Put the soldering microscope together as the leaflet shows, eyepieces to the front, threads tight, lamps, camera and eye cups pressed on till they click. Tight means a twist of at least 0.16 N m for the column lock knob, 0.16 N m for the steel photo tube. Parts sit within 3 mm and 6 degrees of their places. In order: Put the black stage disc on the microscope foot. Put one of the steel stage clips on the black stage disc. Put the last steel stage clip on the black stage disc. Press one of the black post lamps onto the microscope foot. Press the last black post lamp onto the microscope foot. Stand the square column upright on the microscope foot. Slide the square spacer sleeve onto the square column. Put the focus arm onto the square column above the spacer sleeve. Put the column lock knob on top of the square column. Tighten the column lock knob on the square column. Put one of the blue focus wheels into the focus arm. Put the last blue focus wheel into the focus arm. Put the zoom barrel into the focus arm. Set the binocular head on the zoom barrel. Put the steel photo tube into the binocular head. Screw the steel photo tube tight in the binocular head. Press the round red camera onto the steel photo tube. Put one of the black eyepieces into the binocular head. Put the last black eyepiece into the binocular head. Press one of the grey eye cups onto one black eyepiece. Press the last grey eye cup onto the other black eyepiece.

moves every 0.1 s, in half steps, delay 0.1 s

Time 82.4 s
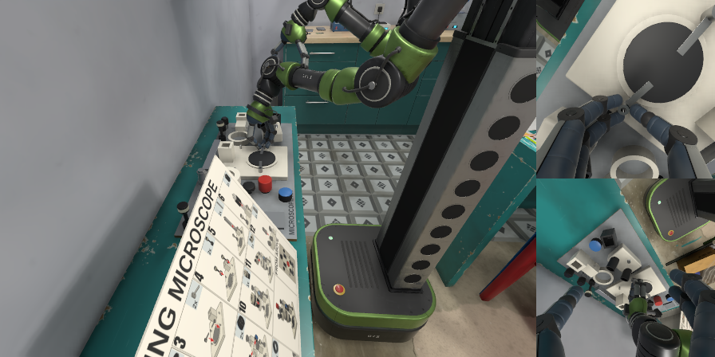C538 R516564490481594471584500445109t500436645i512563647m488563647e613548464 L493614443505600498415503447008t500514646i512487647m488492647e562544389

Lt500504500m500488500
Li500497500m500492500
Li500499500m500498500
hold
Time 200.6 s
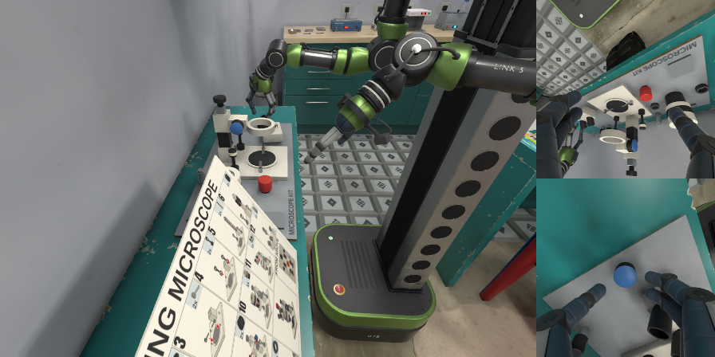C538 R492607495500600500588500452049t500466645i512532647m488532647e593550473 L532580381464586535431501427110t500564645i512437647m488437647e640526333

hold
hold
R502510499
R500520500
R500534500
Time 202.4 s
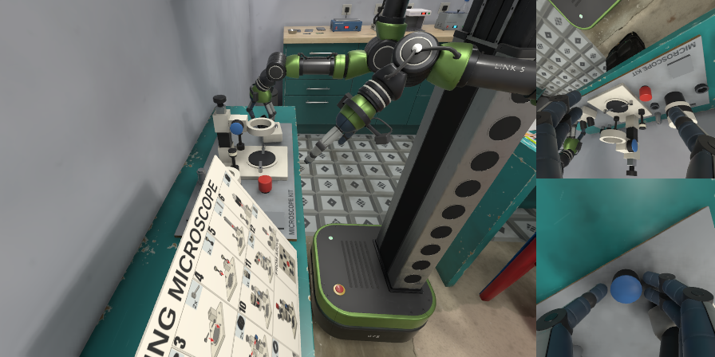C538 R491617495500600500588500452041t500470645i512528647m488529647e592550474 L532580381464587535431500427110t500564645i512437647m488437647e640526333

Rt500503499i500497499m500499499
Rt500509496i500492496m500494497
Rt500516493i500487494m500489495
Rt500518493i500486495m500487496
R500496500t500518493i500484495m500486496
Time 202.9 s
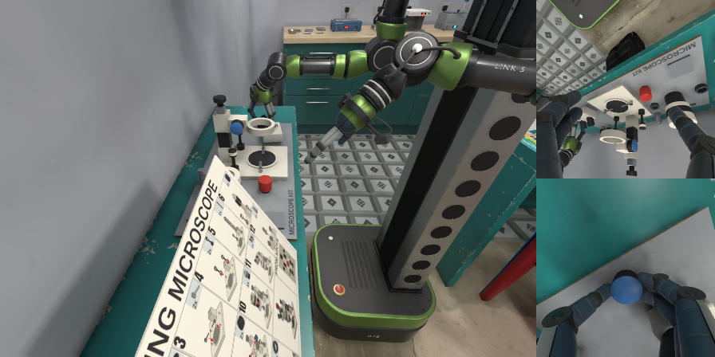C538 R492617495500600500588500452029t500477645i512522646m488523646e592550474 L532580381464587535431500427110t500564645i512437647m488437647e640526333

R502486499i500483495
R499474498m500485496
R498460501493504499500t500518493m500485495
R495446503486508498500i500482494m500484495
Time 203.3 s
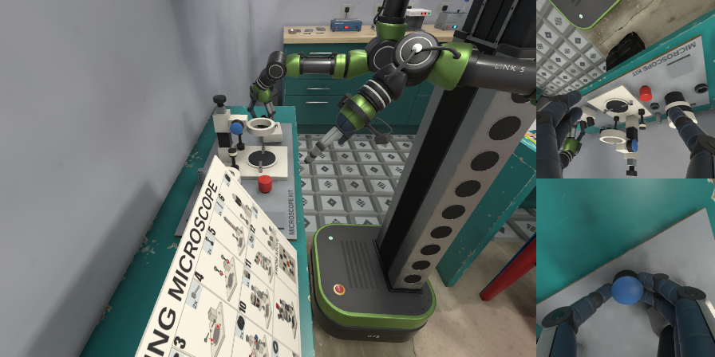C538 R492616495500600500588500452028t500478644i512522646m488523646e592550474 L532580381464587535431500427110t500564645i512437647m488437647e640526333

R487438502474514497500
R483436497463516498500
R477440489456516496500
R474448479453514498500
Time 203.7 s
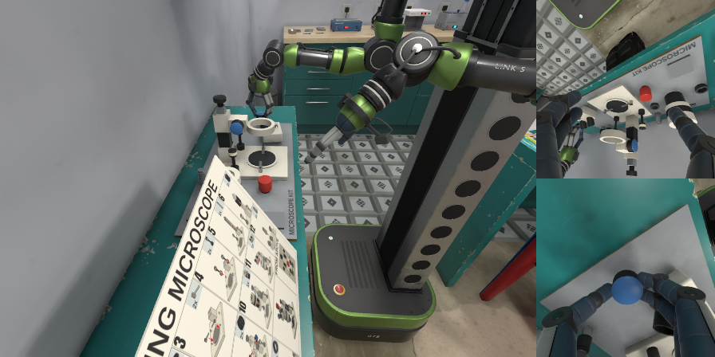C538 R490607494500599489585494448028t500478644i512522646m488522646e589550474 L532580381464587535431500427110t500564645i512437647m488437647e640526333

R474456468450512497500
R477464460450512497500
R479468452450510497500
R481474447450510497500
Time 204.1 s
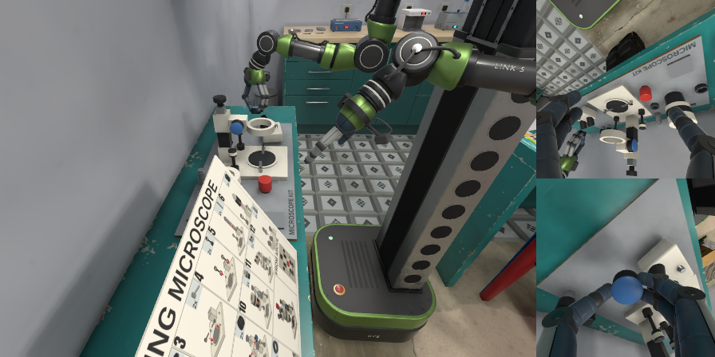C538 R486600490500593463581478445028t500478644i512522646m488522646e583550476 L532580381464587535431500427110t500564645i512437647m488437647e640526333

R483476442450508497500
R484480439449508495500
R486478438449508495500
R487478435448508494500
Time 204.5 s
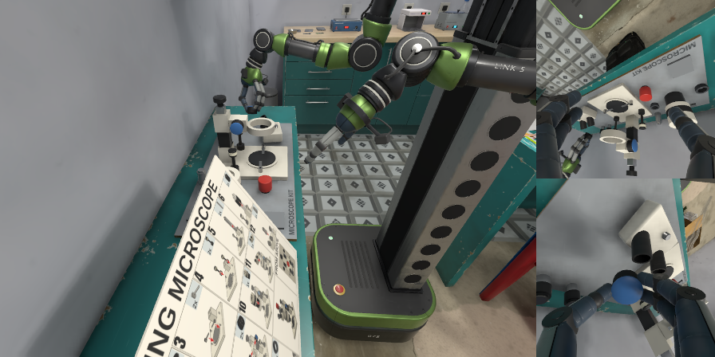C538 R483596480499580439578462449028t500478644i512522646m488522646e579549478 L532580381464587535431500427110t500564645i512437647m488437647e640526333

R490478436448508494500
R490478436448508494500
R490478436448508494500
R488478437450506493500
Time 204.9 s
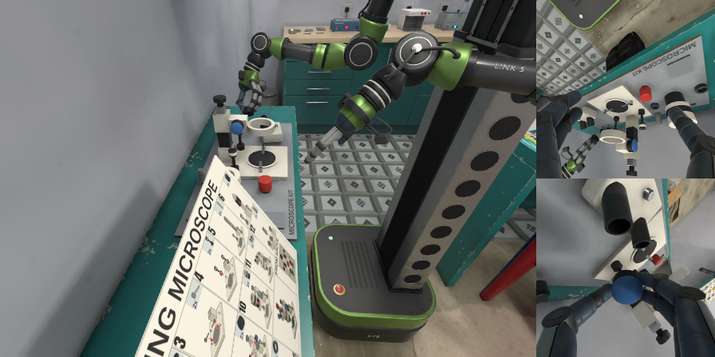C538 R481592469498560420574447459028t500478644i512522646m488522646e576549479 L532580381464587535431500427110t500564645i512437647m488437647e640526333

R488480437450506493500
R489480439449506491500
R491482440450506493500
R493482444454506491500
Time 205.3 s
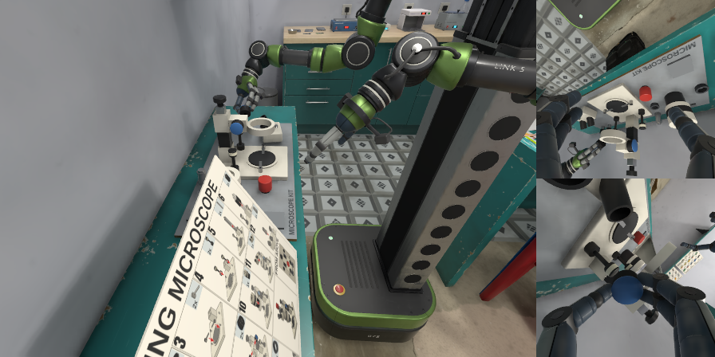C538 R478589459498536407570434473028t500478644i512522646m488522646e574548480 L532580381464587535431500427110t500564645i512437647m488437647e640526333

R496486449459506493500
R498488454463506493500
R500492462469504495500
R501494471476504496500
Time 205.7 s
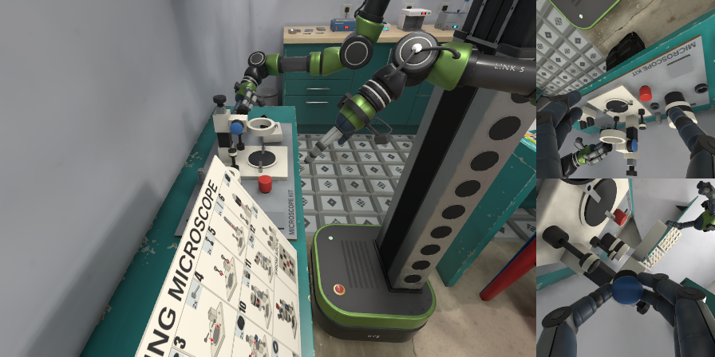C538 R477586450496513401567426488028t500478644i512522646m488522646e572548479 L532580381464587535431500427110t500564645i512437647m488437647e640526333

R501498479483504497500
R502498486488502497500
hold
R502498495
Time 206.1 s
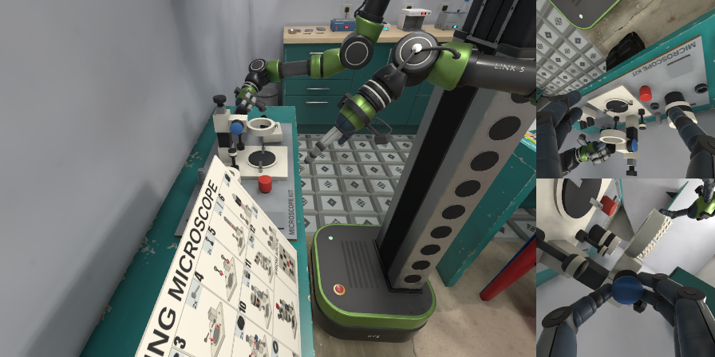C538 R477585446494502400565424495028t500478644i512522646m488522646e572548479 L532580381464587535431500427110t500564645i512437647m488437647e640526333

hold
hold
hold
R502500495500498500500
R500500491500496500500
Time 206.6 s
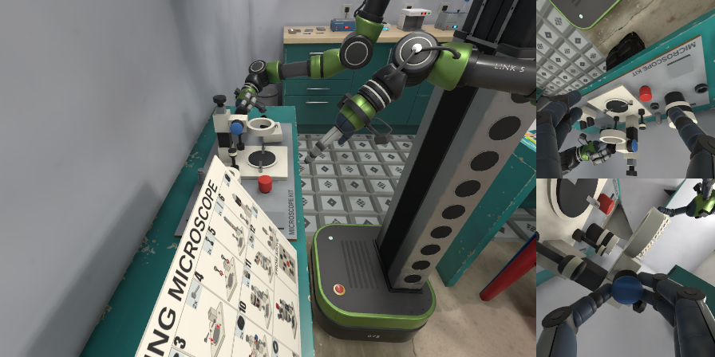C538 R477585446494500400564424496028t500478644i512522646m488522646e572548479 L532580381464587535431500427110t500564645i512437647m488437647e640526333

R498500487500492500500
R498500486498492501500
R499500485
R499500483
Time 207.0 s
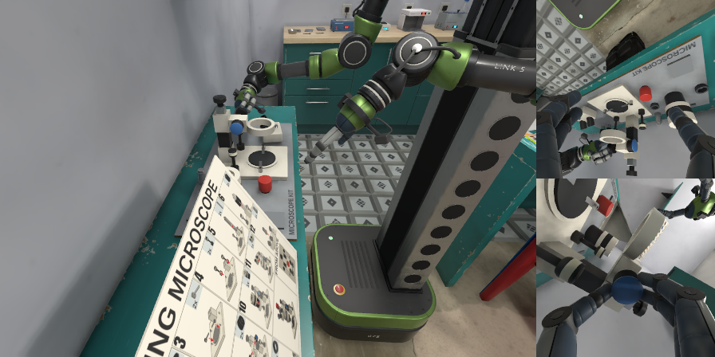C538 R477585444497500400564424498028t500478644i512522646m488522646e570548479 L532580381464587535431500427110t500564645i512437647m488437647e640526333

R499500480
R500500476
R501500473
R501500473
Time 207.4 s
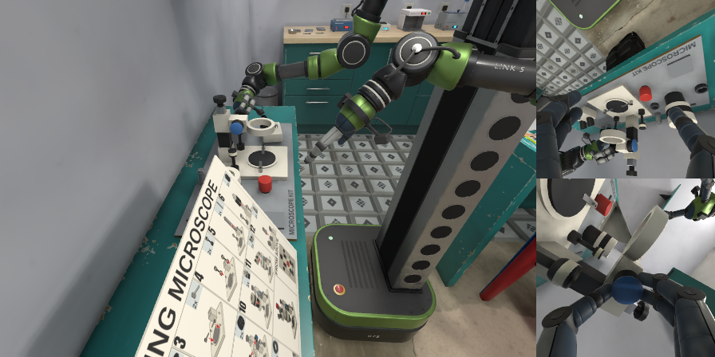C538 R476585441498499400565424500028t500478644i512522646m488522646e569547479 L532580381464587535431500427110t500564645i512437647m488437647e640526333

R500500478
R500500482
hold
hold
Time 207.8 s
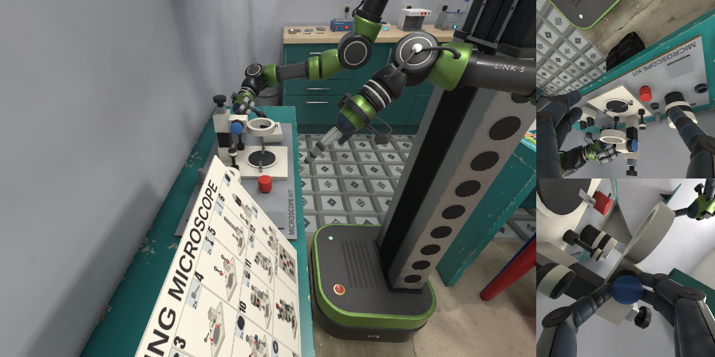C538 R476585437498499400565424500027t500478644i512523646m488522646e570548478 L532580381464587535431500427110t500564645i512437647m488437647e640526333

Rt500517494i500481493m500484494
hold
hold
R502498499
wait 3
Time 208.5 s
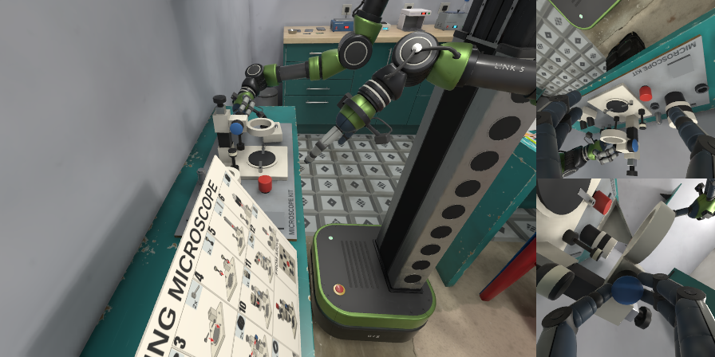C538 R476585437498499400565424500027t500478644i512522646m488522646e570548478 L532580381464587535431500427110t500564645i512437647m488437647e640526333

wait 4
Rt500512497i500487496m500489497 L487502502496500500500t500495500i500505500m500505500
R501498497t500504499i500496499m500497499 L470504501492502497500i500510500m500510500
Rt500499500i500501500m500501500 L436510501486502493500t500495500i500505500m500505500
Rt500498500i500502500m500502500 L405514501480504490500t500495500i500505500m500505500
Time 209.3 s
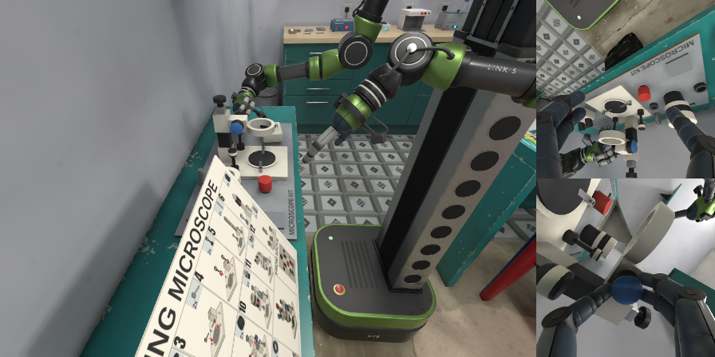C538 R476585437498499400565424499029t500477644i512523647m488523646e570548478 L530580381465588533431499428099t500560645i512443647m488444647e638528334

Rt500497500i500503500m500503500 L377516497475506485500t500499500i500501500m500501500
Rt500496500i500505500m500504500 L360516494474508482500t500493501i500506501m500505501
R502500508t500485501i500514500m500514501 L349514490473508480500t500497500i500502500m500502500
R502498519501500502500t500479501i500521500m500521501 L348512488474510477500t500491500i500506500m500506500
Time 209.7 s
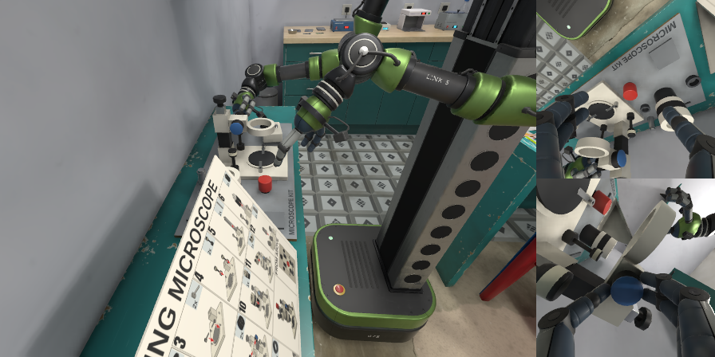C538 R476585437498499400565424500038t500472644i512527647m488527646e570548478 L511584380473594522428496430091t500555646i512447647m488447647e622542349

R502496532507500506500t500474501i500525500m500526501 L351508489474510477500t500500499i500499500m500499500
R502490541514498511500t500474500i500526500m500527500 L359506487475512476500t500502500i500499500m500499500
R506484550523498516500 L375506489478512477500
R512478558532498520500i500510499m500510499 L392506487481510478500
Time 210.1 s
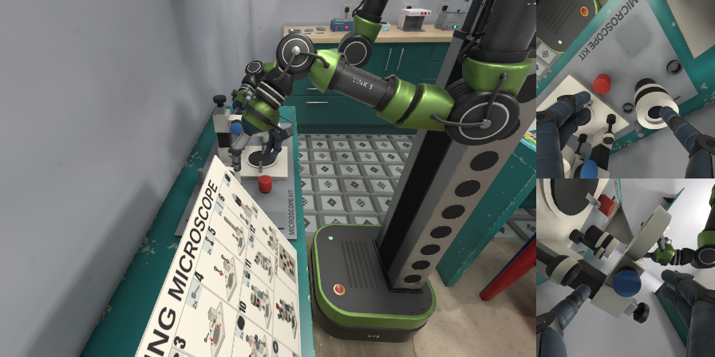C538 R476585442498504400567426496098t500442646i512557647m488557648e570548478 L488586379486599510424496435088t500553645i512448647m488448647e593550361

R525474561541498520500 L411510489484508481500
R537474564546498518500 L429512492488508484500
R549472565548498517500 L451512495490506489500
R556472566549500514500 L469508495
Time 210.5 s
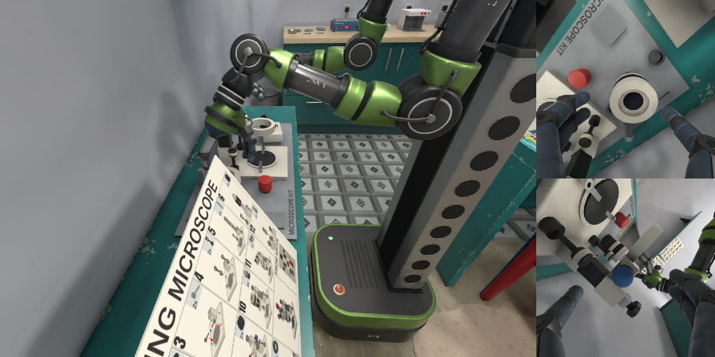C538 R480582452498525403574436482109t500436646i512563647m488563647e576549478 L473588377498600502420499440090t500554646i512448647m488448647e573550366

R560470566551500513500 L485504496496502497500
R563470563551500513500
R562468561551500513500
R562468559551498513500
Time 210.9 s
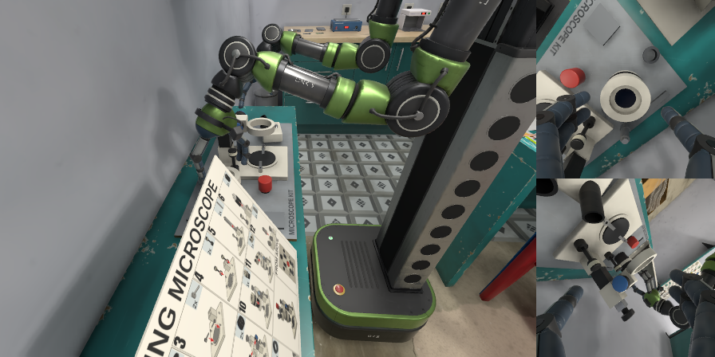C538 R489578462495550414579449466109t500436646i512563646m488563647e586550476 L471589376500600500420500441090t500554646i512448647m488448647e568549367

R562466559551498513500
R563466558551498513500
R565466558551500513500
R567466557551500513500
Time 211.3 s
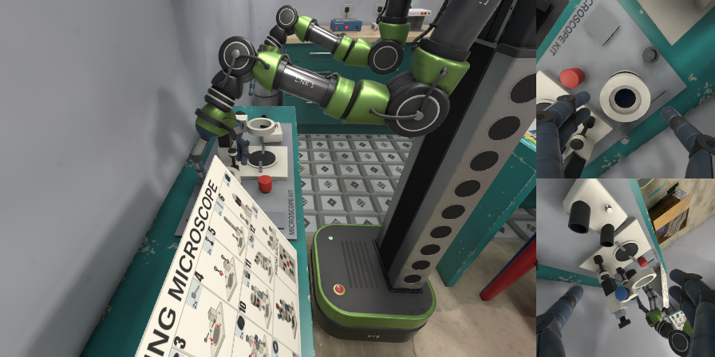C538 R498573472490572431582467454109t500436646i512563646m488563647e595550473 L470589376500600500420500441090t500554646i512448647m488448647e568549367

R565466558550500512500
R560466556546502509500
R554468552544502508500
R548470546538502506500
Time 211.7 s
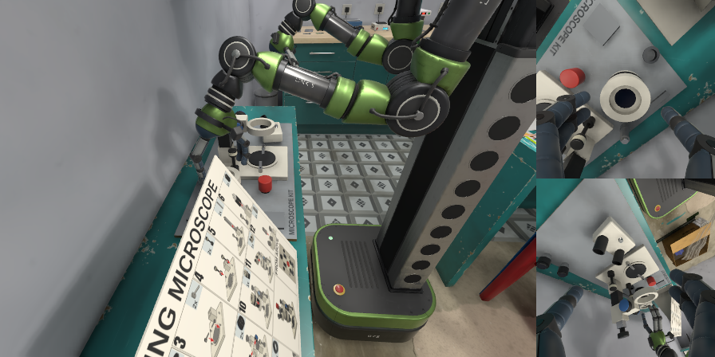C538 R508569482485586452584485447109t500436646i512563646m488563647e604550468 L471589376500600500420500441090t500554646i512448647m488448647e568549367

R542476537531500505500
R536480529526500503500
R527486520519500502500
R519492513512500503500
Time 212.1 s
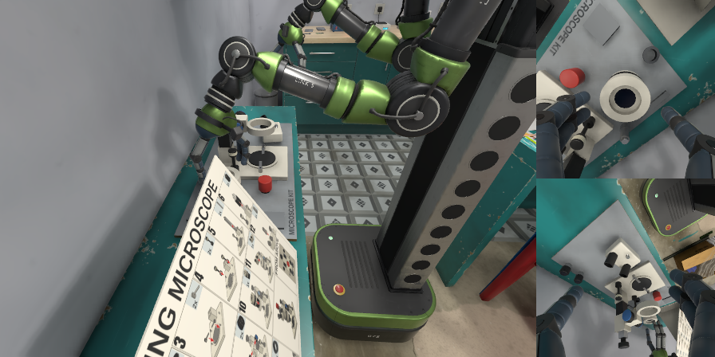C538 R514565488482593468583497445109t500436646i512563646m488563647e611548466 L471589376500600500420500441090t500554646i512448647m488448647e567549367

R510496506507500501500
hold
R503498501
hold
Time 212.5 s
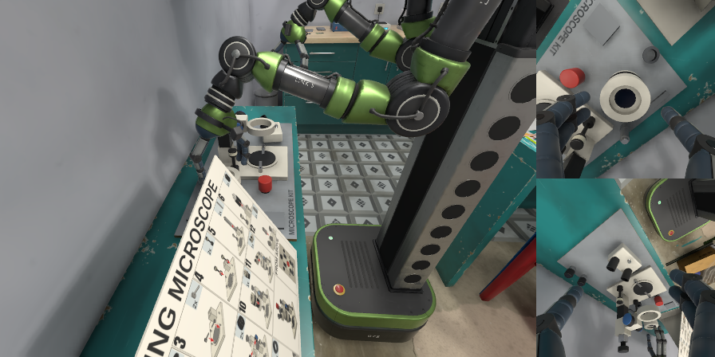C538 R516564490481594472584500445109t500436646i512563646m488563647e613548465 L470589376500600500420500441090t500554646i512448647m488448647e567549367

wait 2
L502510499
L502522499
L504536498
L504544498
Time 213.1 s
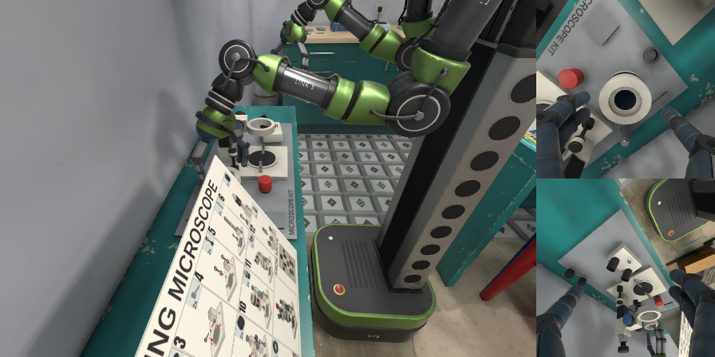C538 R516564490481594472583500445109t500436646i512563646m488563647e613548465 L471591376500600500420500441090t500554646i512448647m488448647e568549367

L504544498
L502538499500500500500
L502526499
L502518499
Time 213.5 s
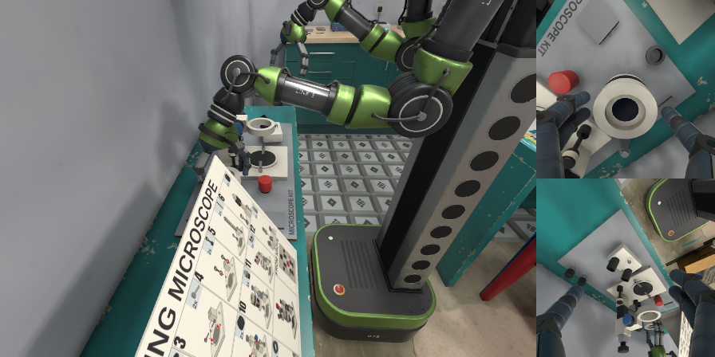C538 R516564490481594472584500445109t500436646i512563646m488563647e613548465 L471598376500600500420500440090t500554646i512448647m488448647e569549367

hold
hold
hold
hold
Lt500492500i500508500m500507500
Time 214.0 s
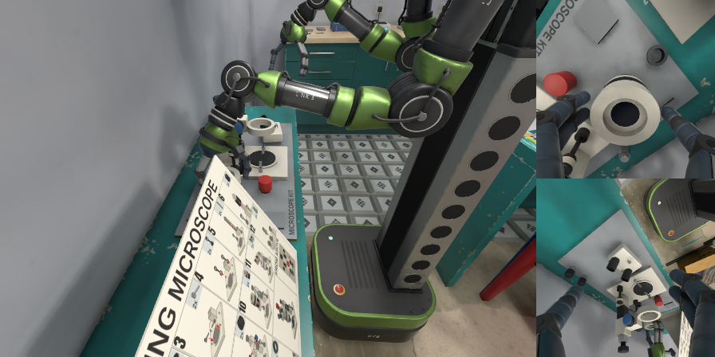C538 R516564490481594472584500445109t500436646i512563646m488563647e613548465 L471599376500600500420500441090t500554646i512448647m488448647e569549367

Lt500488500i500511500m500511500
Lt500488500i500511500m500511500
Lt500489500i500510500m500511500
Lt500492499i500506499m500505499
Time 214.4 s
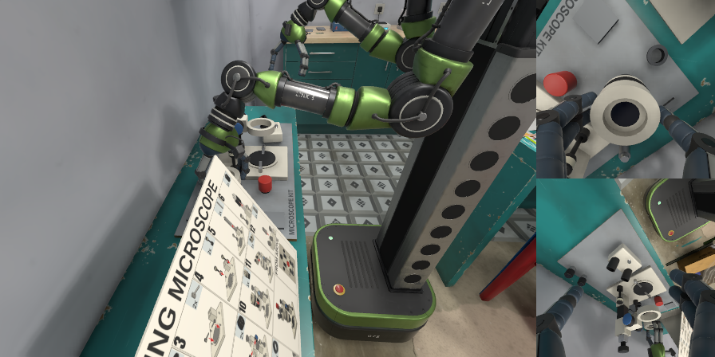C538 R516564490481594472584500445109t500436646i512563646m488563647e613548465 L471599376500600500420500441069t500544646i512458647m488457647e569549367

Lt500479497i500515498m500515498
Lt500467492i500524496m500524496
Lt500467492i500525496m500525496
L503492501t500465490i500528494m500528494
L503482501t500466491
L504460505i500529494
L507434510498504501500
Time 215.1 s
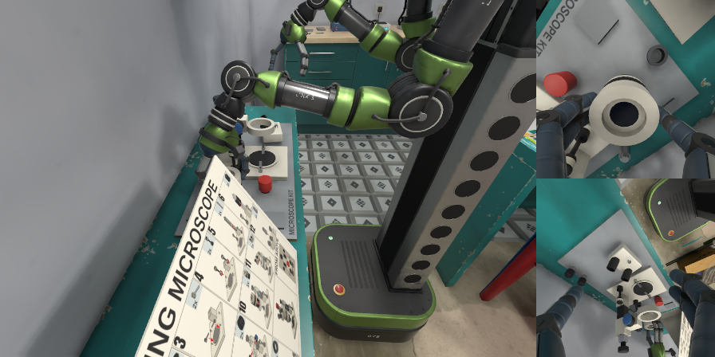C538 R516564490481594472584500445109t500436646i512563646m488563647e613548465 L471599376500600500420500441067t500542645i512458647m488457647e569549367

L518412524498508501500
L530394545497514499500
L544386563496516497500
L549386574496518497500
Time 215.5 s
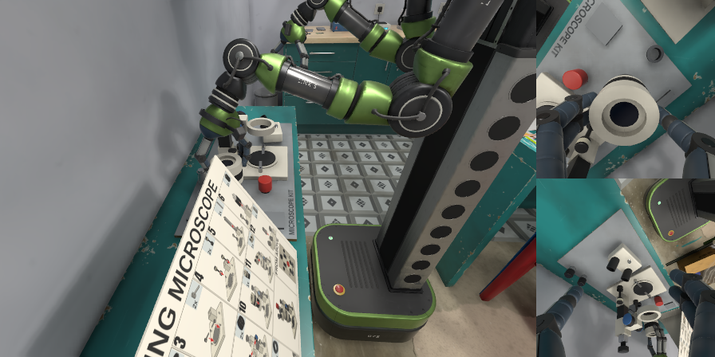C538 R516564490481594472584500445109t500436646i512563646m488563647e613548465 L473588379500600499418499443067t500542645i512458647m488457647e569549368

L554388581499520498500
L557392582499520498500
L561400586499520498500
L564410593501522497500
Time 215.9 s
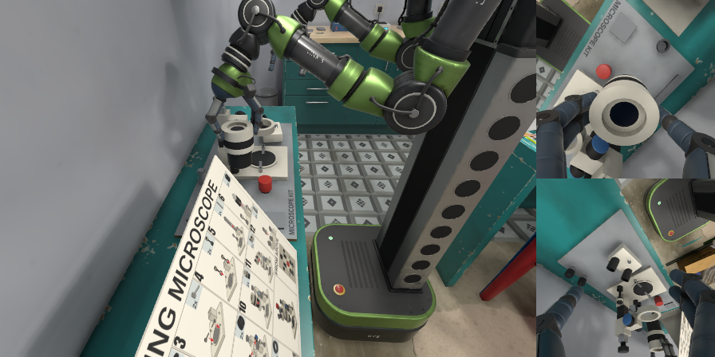C538 R516564490481594472584500445109t500436646i512563646m488563647e613548465 L480571391500600497412499452067t500542645i512458647m488457647e569549370

L561426600501522497500
L553446606502524499500
L541466605502522499500
L529482599504518500500
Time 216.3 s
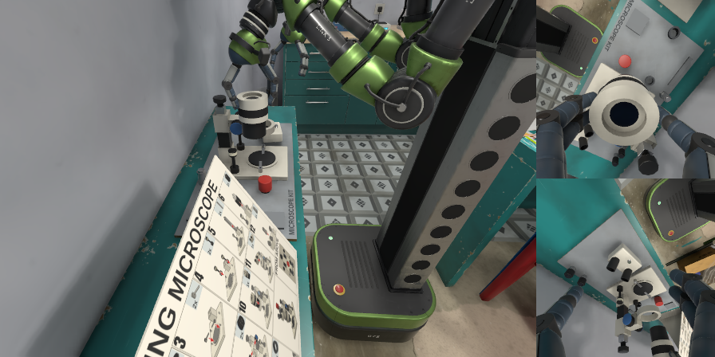C538 R516564490481594472584500445109t500436646i512563646m488563647e613548465 L490559406501600497407500463067t500542645i512458647m488457647e568548375

L520494584504514500500
L510502568505510502500
L504506551
L501504535504504503500
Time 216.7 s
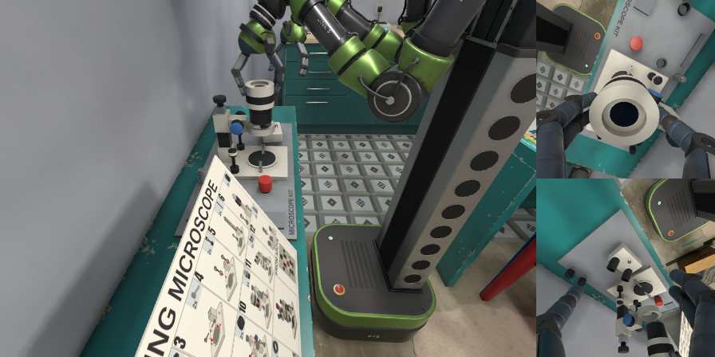C538 R516564490481594472584500445109t500436646i512563646m488563647e613548465 L493558421500600499404500471067t500542645i512458647m488457647e566547379

L501502521
hold
hold
hold
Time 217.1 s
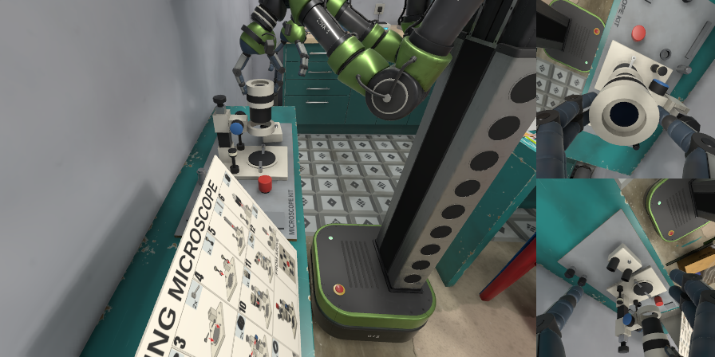C538 R516564490481594472584500445109t500436646i512563646m488563647e613548465 L493559426499600500404499473067t500542645i512458647m488457647e566547381

hold
L501500497
L501506497
L500510496501500497500
L502510495
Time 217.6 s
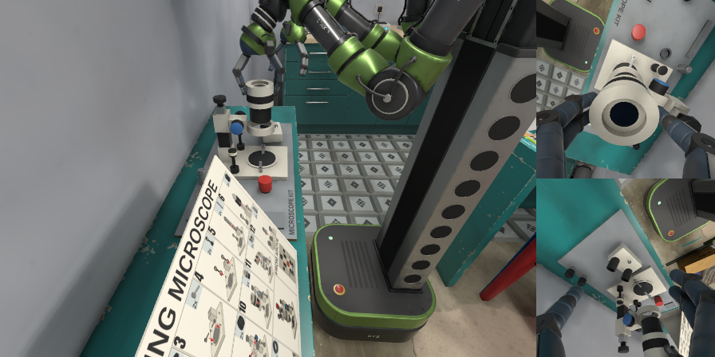C538 R516564490481594472584500445109t500436646i512563646m488563647e613548465 L493560426499600500404499473067t500542645i512458647m488457647e566547380

L503512496
L503514496
L502512499
L502510499
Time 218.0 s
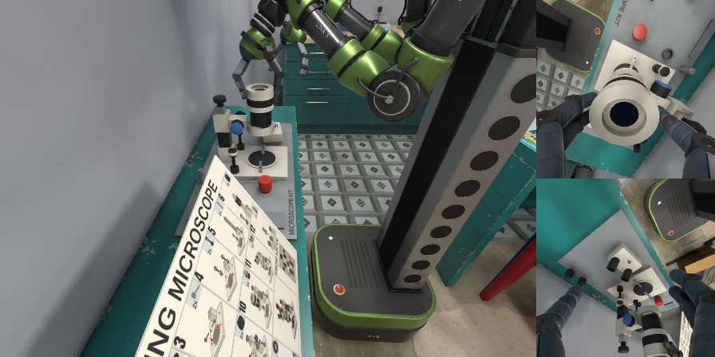C538 R516564490481594472584500445109t500436646i512563646m488563647e613548465 L493562425500600500404500473067t500542645i512458647m488457647e567547380

hold
L504502498
L504500498
hold
